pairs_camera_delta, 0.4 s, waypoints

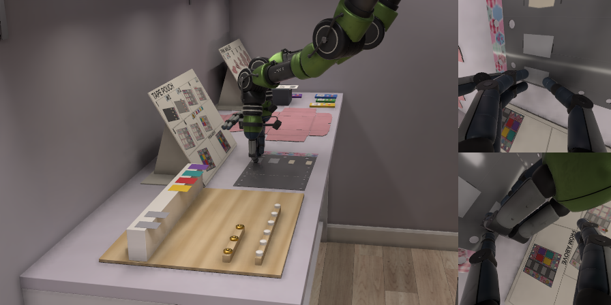R 45 -43 1817, -48 84 -26, -68 -54 -49, 126, tips 0 -76 146, 12 74 147, -12 74 147. L 86 3 1803, 13 75 64, -22 65 -72, 22, tips 0 22 146, 12 -18 146, -12 -18 147. Base. Camera 562, -3 -96 -29

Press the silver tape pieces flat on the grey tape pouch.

R: position x=+3 y=+16 z=+0 rotation rx=-2.8 ry=-0.4 rz=+2.3 thumb thumb_x=+0 thumb_y=-5 thumb_z=-4 index index_x=+0 index_y=-1 index_z=+0 middle middle_x=+0 middle_y=+0 middle_z=+0 | L: position x=+2 y=+0 z=+11 rotation rx=+1.7 ry=+0.3 rz=-0.4 grip=-16 thumb thumb_x=+0 thumb_y=-22 thumb_z=-7 index index_x=+0 index_y=+0 index_z=+1 middle middle_x=+0 middle_y=+0 middle_z=+0 | base forward=+0 left=+0 turn_left=+0.0
